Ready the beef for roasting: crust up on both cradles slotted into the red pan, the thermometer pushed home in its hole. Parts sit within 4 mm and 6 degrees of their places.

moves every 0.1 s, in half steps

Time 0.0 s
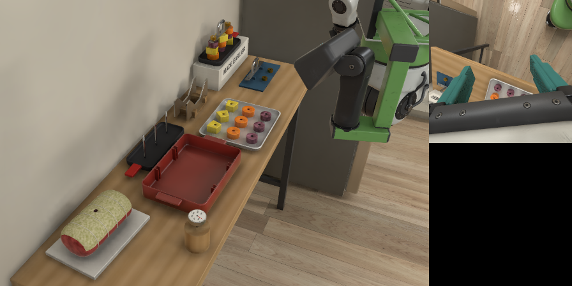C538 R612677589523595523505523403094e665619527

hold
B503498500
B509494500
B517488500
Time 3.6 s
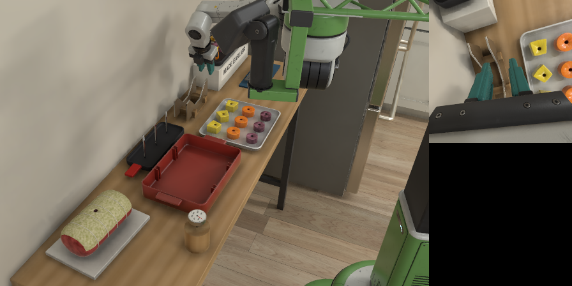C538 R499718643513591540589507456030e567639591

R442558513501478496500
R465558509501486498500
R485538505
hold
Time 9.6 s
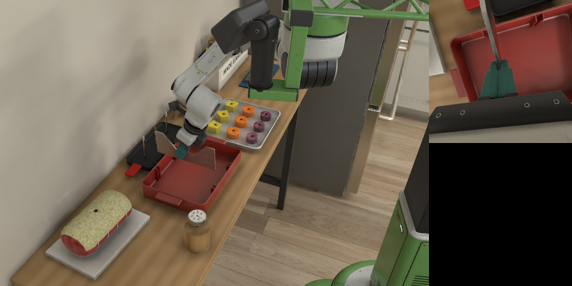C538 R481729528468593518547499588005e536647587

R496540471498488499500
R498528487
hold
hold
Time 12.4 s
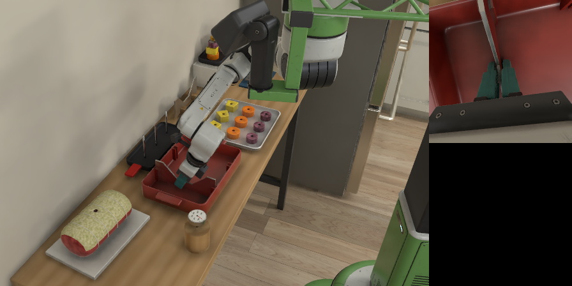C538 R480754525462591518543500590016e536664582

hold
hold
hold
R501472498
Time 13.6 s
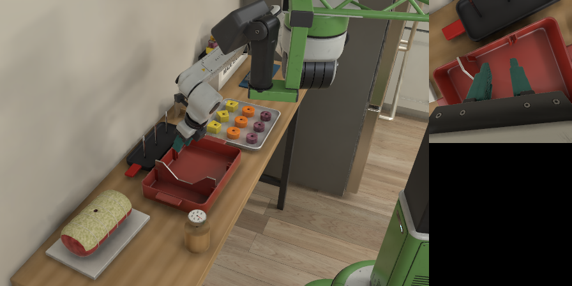C538 R480731548467590527565501576033e551646590

R503486616501538503500
R503484614501540503500
R501486613499540502507
R500486613499540502500e527488501
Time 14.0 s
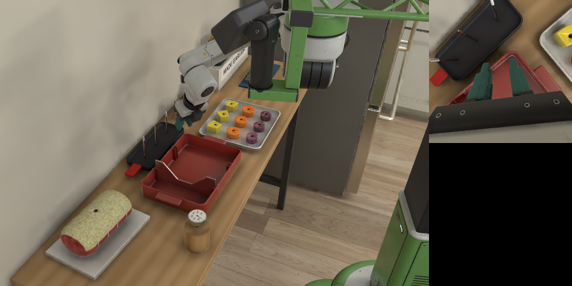C538 R481728573475590536584502554030e562642591

R499486608499538502500e517490500
R497486607501538503500e510490502
R495486613501538503500
R496484616499538502500
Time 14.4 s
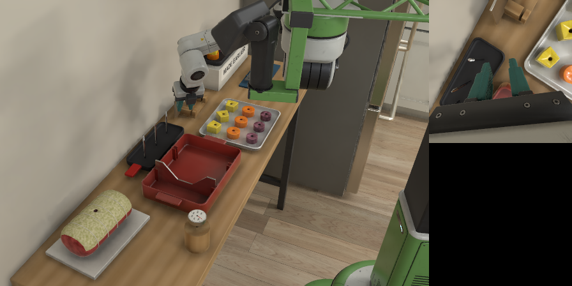C538 R481725596485590541596503528030e564640591

R503484616499538502500
R503488614499540502500
R501488613501540503500
R499486614501538503500
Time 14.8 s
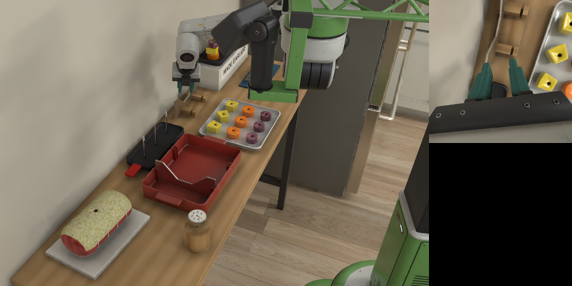C538 R481722621496590544600505499030e562641591

R499486614501538503500
R497488607501536503500
R497494595499534502500
R497512573499528502500
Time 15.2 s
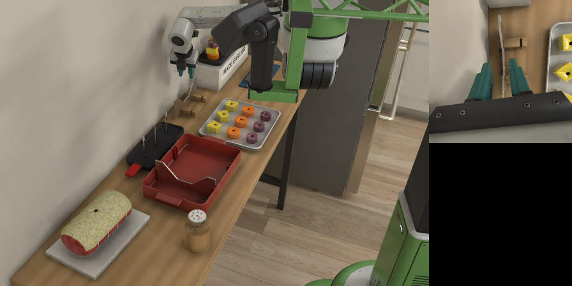C538 R481720644506590542596506472030e552643590

R499536549502518501500
R501538526502508501500
R503520510502502501500
hold
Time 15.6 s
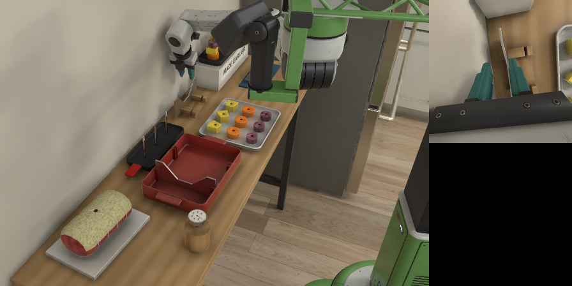C538 R482726651510590542593507464030e545648589

hold
hold
R502540490
R504582482
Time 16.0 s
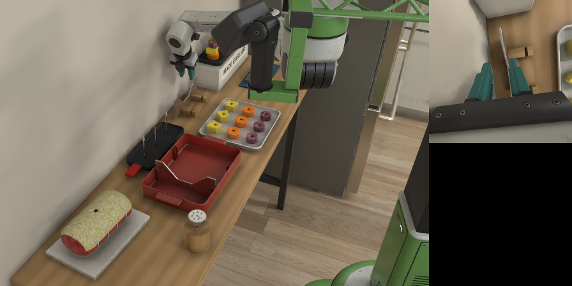C538 R482729650510590542593507464030e545649588

R504608482
R505604491
R504582495
R501550496
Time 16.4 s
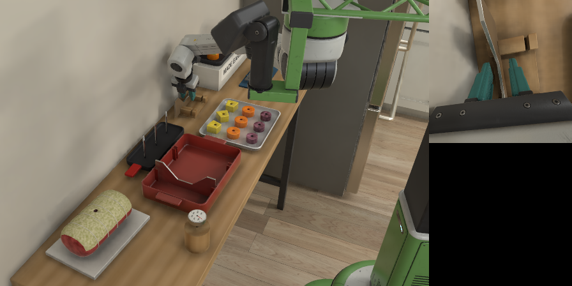C538 R483750648510590542593507464030e541661585

R501522498
hold
hold
R501498498500502500470
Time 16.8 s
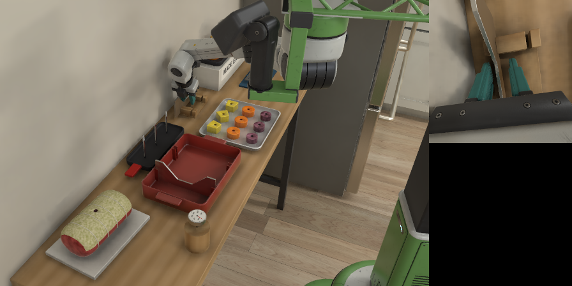C538 R483753647510590542593507464030e540662584

hold
R500500500
hold
hold
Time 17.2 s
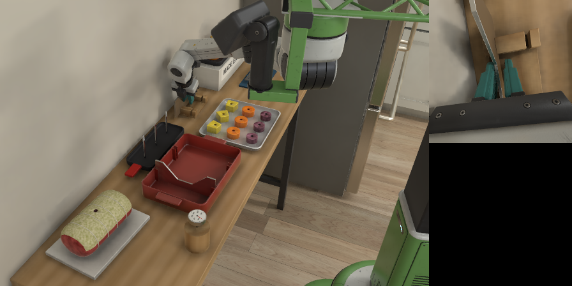C538 R483753647510590542593507463012e540663584

hold
hold
hold
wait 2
R503478499
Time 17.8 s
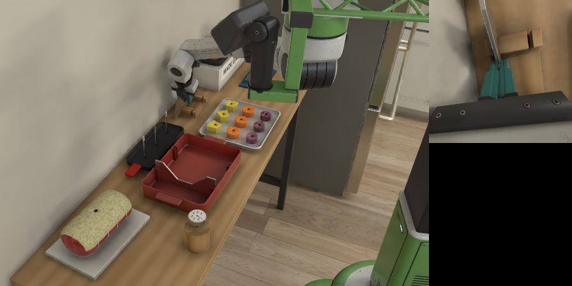C538 R483753647510590542593507463005e540662584

R503450497
R502422494
R503410491
R506402494
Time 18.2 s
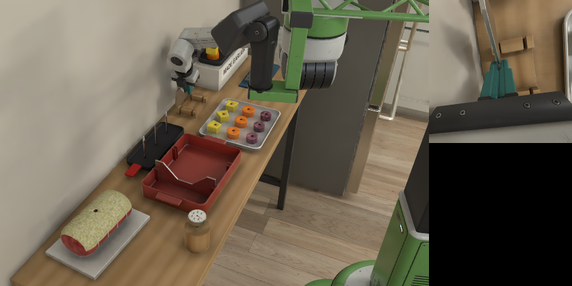C538 R483739646510590543593507464005e546654587

R510408497
R506442500
R502478501
hold
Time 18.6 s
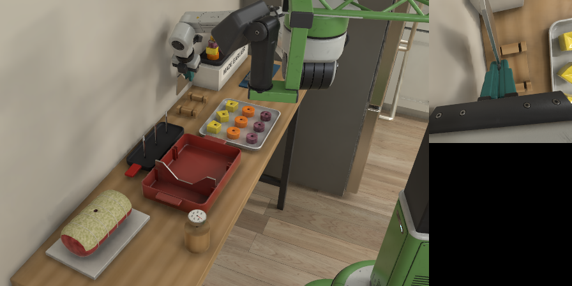C538 R484726646510590542593507463005e550646590

hold
R504496465500484500500
R508496433498468499500
R509496418499462497500
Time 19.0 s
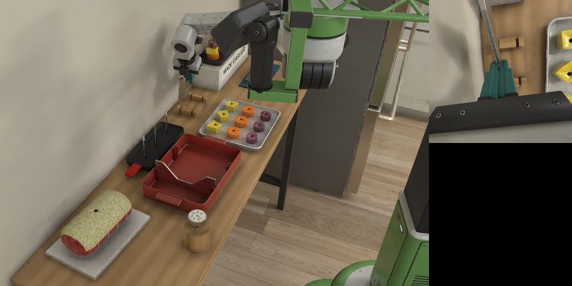C538 R485726639505590543596507474005e556645590

R508498420497462497500
R507498417497462497500
R509498418499464497500
R506498419499464497500
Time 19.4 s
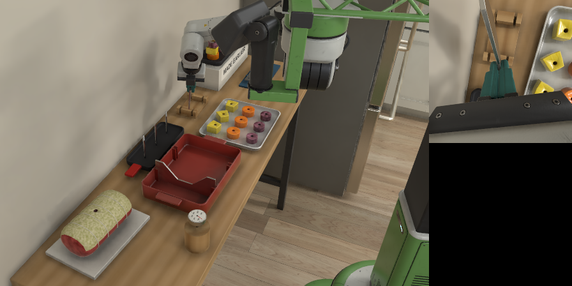C538 R486726622495590542600504501005e566642591

R505498421499462497500
R508498420497462497500
R510498419499464497500
R509500418499464497500
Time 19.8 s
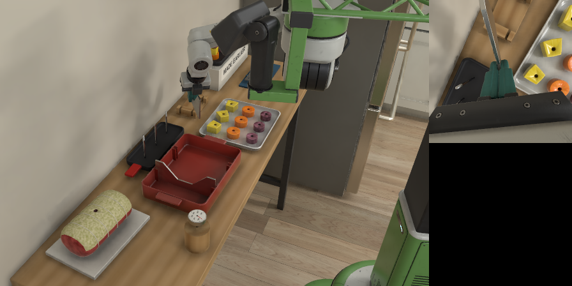C538 R488725605486591539596503528005e572639590

R505502415499462497500
R505500415497462497500
R507500415497464497500
R511502417499464497500
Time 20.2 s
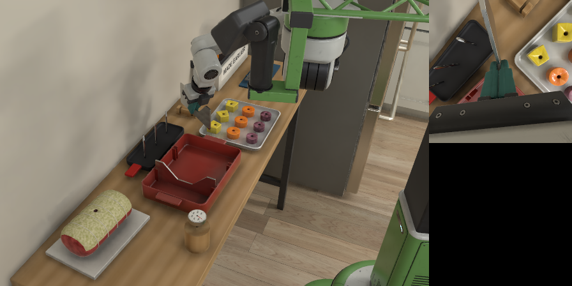C538 R489726587478592533585501553005e574638590

R511502417499462497500
R513502417499462497500
R516500416499464497500
R514498416499464497500
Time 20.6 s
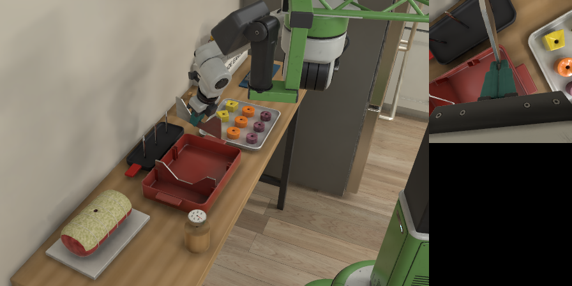C538 R491726569471592526567500574005e574637590

R511498417497464497500e482492502
R505506427499466497500e475496504
R505518440499472497500e474510501
R505536457498482499500e483526500
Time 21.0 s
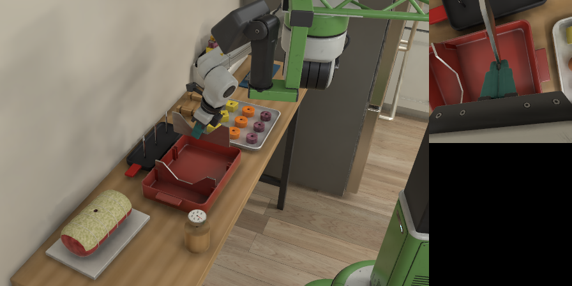C538 R492728554467593518547500588005e569637591

R503546475498490499500e488536498
R500532489500494500500
R499510496500498500500
hold
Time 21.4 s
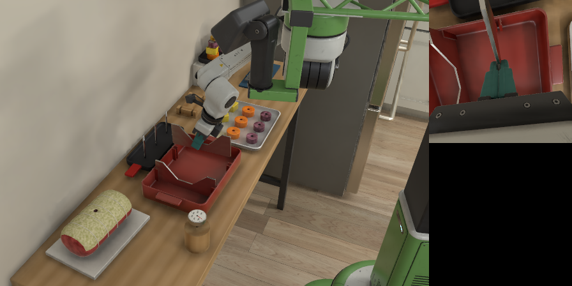C538 R493735550467593515542500591005e568642590

R502498501
hold
R503506503
R505518504
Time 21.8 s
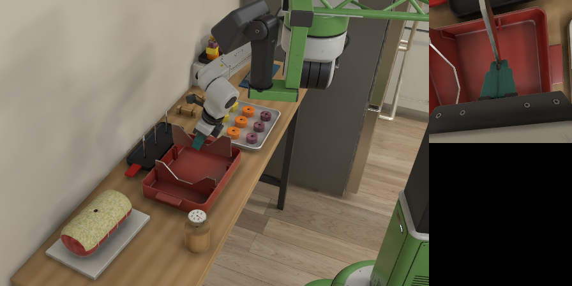C538 R493736551467593515542500591005e568643590

R507526505
R503524503
R499518502501502498500
R495512502
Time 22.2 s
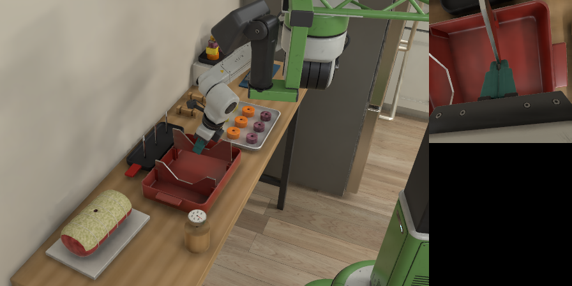C538 R493741551467593516543500590005e569646590

R494510504501500503500
R499510504502500505500
R501518503504502508500
R503528503505502508500
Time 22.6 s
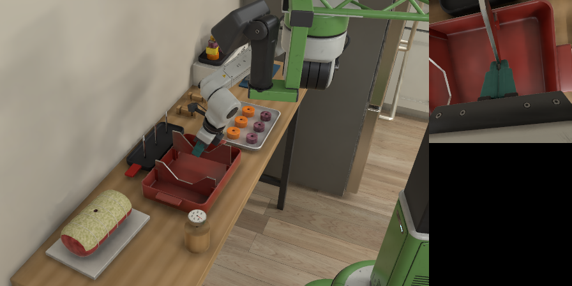C538 R493744551463591517543501590005e570650589

R503536503
R503540503e500528494
R501536503502500501500e496524494
R504528501e498518495
